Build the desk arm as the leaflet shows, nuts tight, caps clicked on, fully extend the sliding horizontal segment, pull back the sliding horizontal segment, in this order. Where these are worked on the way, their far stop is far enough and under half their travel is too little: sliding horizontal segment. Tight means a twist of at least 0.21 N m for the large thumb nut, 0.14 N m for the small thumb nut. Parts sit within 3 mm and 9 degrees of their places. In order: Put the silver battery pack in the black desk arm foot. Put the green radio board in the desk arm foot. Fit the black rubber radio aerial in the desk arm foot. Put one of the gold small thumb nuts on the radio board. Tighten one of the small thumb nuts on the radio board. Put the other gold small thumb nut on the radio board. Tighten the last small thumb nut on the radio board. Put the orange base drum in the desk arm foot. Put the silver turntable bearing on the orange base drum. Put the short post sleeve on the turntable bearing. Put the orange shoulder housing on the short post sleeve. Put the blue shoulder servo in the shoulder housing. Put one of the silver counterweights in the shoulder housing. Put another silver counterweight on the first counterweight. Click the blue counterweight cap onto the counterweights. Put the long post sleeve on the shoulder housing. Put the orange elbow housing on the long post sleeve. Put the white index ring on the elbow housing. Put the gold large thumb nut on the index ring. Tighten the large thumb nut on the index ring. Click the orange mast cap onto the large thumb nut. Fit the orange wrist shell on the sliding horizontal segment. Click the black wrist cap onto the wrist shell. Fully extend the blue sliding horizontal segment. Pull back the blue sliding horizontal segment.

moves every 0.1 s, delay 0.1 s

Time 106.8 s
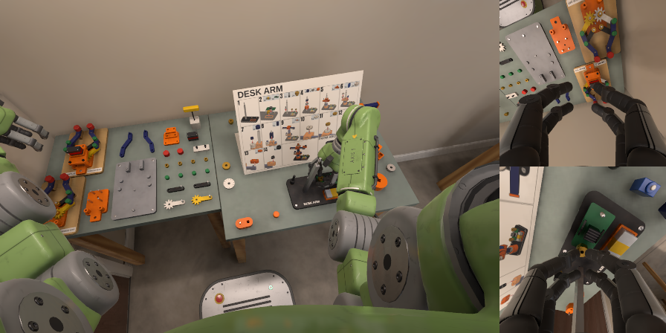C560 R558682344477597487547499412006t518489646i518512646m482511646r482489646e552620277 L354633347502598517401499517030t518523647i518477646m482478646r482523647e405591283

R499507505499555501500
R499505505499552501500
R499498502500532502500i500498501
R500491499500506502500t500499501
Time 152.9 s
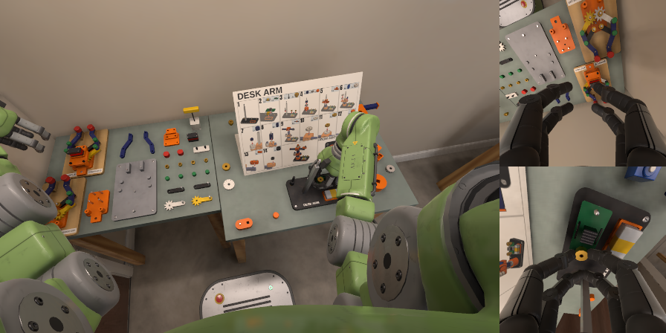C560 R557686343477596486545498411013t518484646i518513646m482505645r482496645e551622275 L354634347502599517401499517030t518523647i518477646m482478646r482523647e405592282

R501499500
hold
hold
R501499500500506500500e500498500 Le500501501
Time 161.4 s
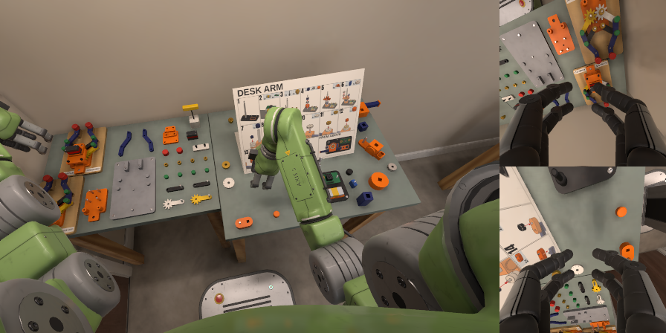C560 R507667337481598500492499400028t518478647i518522646m482522646r482478647e543624265 L354637347502599517401499517030t518523647i518477646m482478646r482523647e405595282

R501509499e499510502 L502509499e500509501
R501509499e499510502 L502509499e500510501
R501510500e499510502 L502510499e499511501
R501509500e499510502 L501508499e499510501
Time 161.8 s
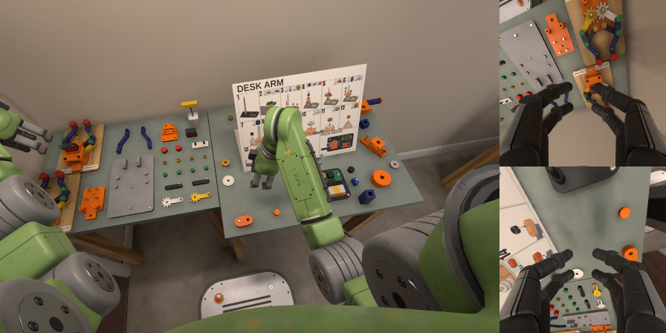C560 R507667337481598500492499400028t518478647i518522646m482522646r482478647e543624265 L354637347502599517401499517030t518523647i518477646m482478646r482523647e405595282

R501510499e499510502 L501508499e499509501
R501509499e499510501 L501508499e499509501
R501509499e499510501 L501509499e499510501
R502509499e499510501 L501509499e499510501
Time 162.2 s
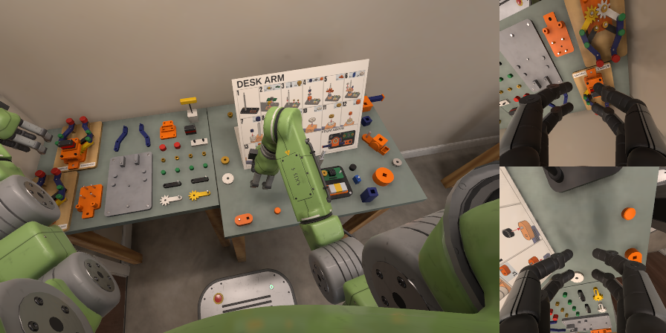C560 R507667337481598500492499400028t518478647i518522646m482522646r482478647e543624265 L354637347502599517401499517030t518523647i518477646m482478646r482523647e405595282

R501508499e499509501 L501507499e499509501
R501504499e499507502 Le499506501
R501501499
hold
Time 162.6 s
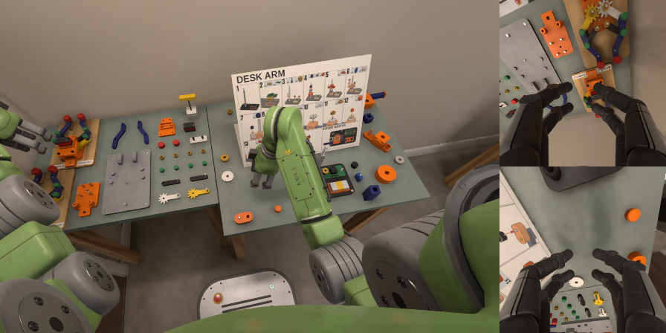C560 R507666337481598500492499400028t518478647i518522646m482522646r482478647e543624265 L354636347502599517401499517030t518523647i518477646m482478646r482523647e405594282

Re499500502 Le499500501
hold
R497497501500501500500t500495500i500505500m500506500r500495500
R489490503501504499500t500493500i500507500m500508500r500493500
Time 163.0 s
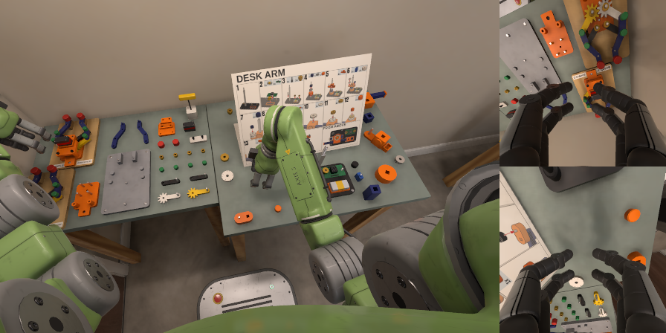C560 R506666337481598501492499400031t518477647i518523646m482523646r482477647e543624266 L354636347502599517401499517030t518523647i518477646m482478646r482523647e405594282

R480482506503508499500m500506500
R471474509504512498500
R463468511505516498500
R457464513507520499500
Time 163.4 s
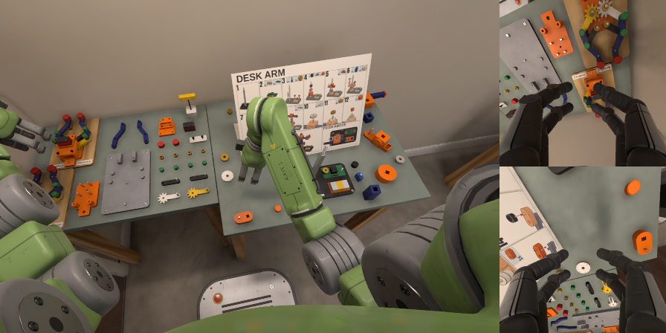C560 R495656341485598508476504403042t518471647i518529646m482529646r482471647e538621271 L354636347501599517401499517030t518523647i518477646m482478646r482523647e405594282

R455465516509524500500
R456467521510526500500
R459471529511528501500
R464478538512529503500
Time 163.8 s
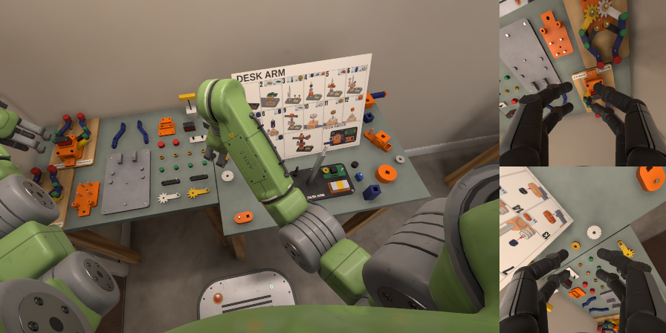C560 R477643351492596526443517419042t518471647i518529646m482529646r482471647e525617281 L354636347501599517401499517030t518523647i518477646m482478646r482523647e405594282

R470486547513529505500
R476493553514529507500
R483499555515528508500
R490506555516527509500
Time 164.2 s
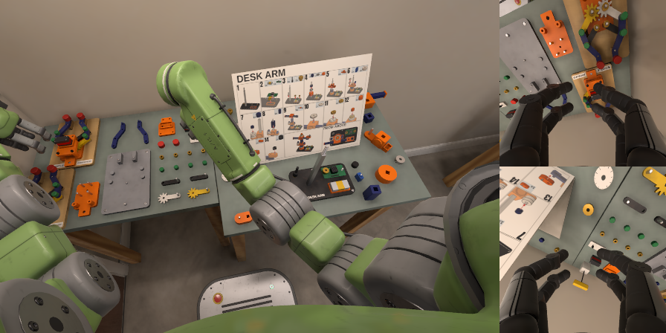C560 R466639372500590544415523453042t518471647i518529646m482529646r482471647e513615292 L354636347501599517401499517030t518523647i518477646m482478646r482523647e406594282

R499513554517526510500
R508521553517525511500
R517527549516523512500
R523531543515520512500 L502499499
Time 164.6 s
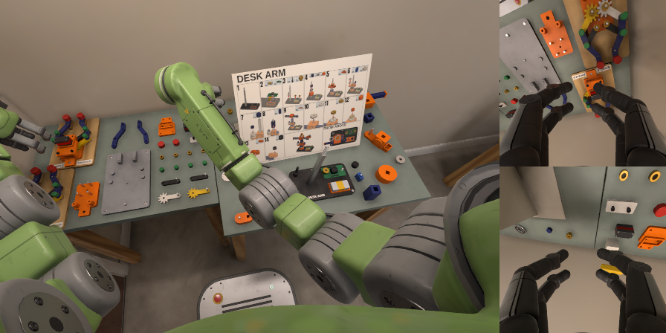C560 R467646394508579561402516491042t518471647i518529646m482529646r482471647e510618299 L354636347501599517401499517030t518523647i518477646m482478646r482523647e406594282

R527533539514518511500
R528534536513515510500
R526530532511511508500
R522525525508507506500
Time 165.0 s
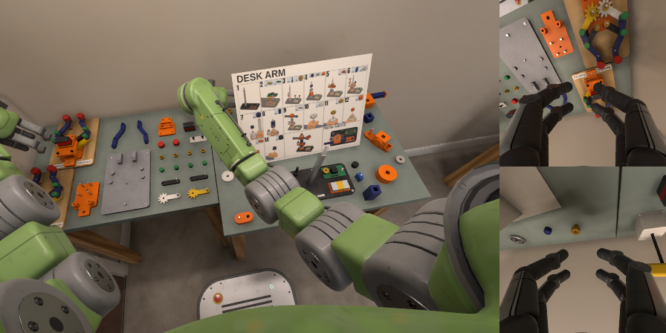C560 R477659409513569572401503515042t518471647i518529646m482529646r482471647e513621302 L354636347502599517401499517030t518523647i518477646m482478646r482523647e406594281

R515517516505504504500
R510510507
R505503501501500501500
hold
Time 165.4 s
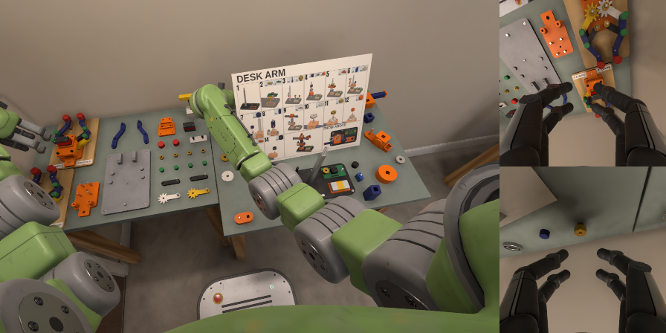C560 R481664414513566574402498519042t518471647i518529646m482529646r482471647e515622303 L354636346502599517401499517030t518523647i518477646m482478646r482523647e406594281

hold
hold
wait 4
R502498499
hold
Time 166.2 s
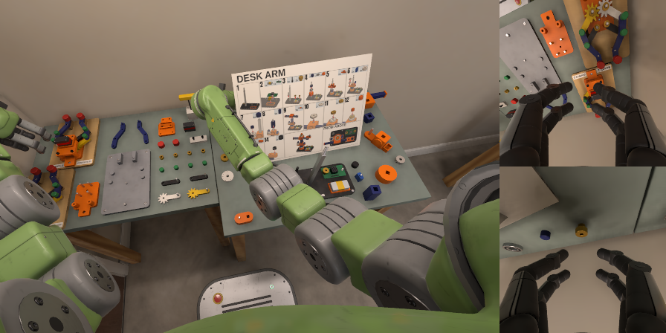C560 R481664414513566574402498518042t518471647i518529646m482529646r482471647e515622303 L354636347502599517401499517030t518523647i518477646m482478646r482523647e406594281

hold
hold
R501509500500501500500
R501520500
